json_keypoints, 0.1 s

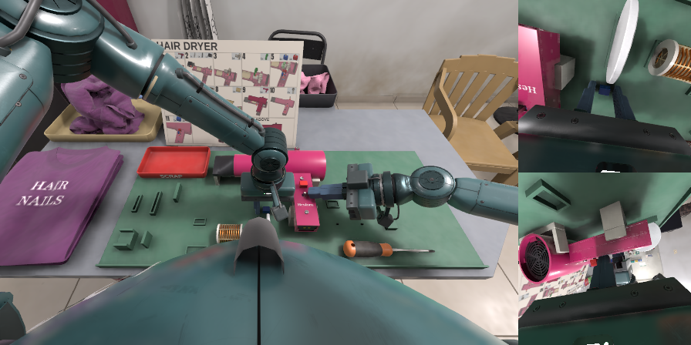R 375 -125 93, 24 86 -45, -96 27 0, 0. L 371 -18 26, 0 0 -100, 0 100 0, 32. Base. Head 0 52. Camera 104 0 508, 62 0 -78, 0 -100 0
{"right": {"points": [346.2, -227.8, 147.5, 384.5, -127.5, 93.1, 365.3, -122.1, 93.0]}, "left": {"points": [371.6, -17.9, 145.6, 371.2, 7.9, 25.6, 371.0, -43.6, 25.6]}, "base": [0.0, 0.0, 0.000], "head": [-0.001, 0.900]}

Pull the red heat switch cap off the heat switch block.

{"right": {"points": [345.7, -228.1, 144.6, 383.6, -128.2, 89.1, 364.3, -122.8, 89.1]}, "left": {"points": [372.7, -18.6, 172.3, 372.3, 7.2, 52.3, 372.1, -44.3, 52.3]}}
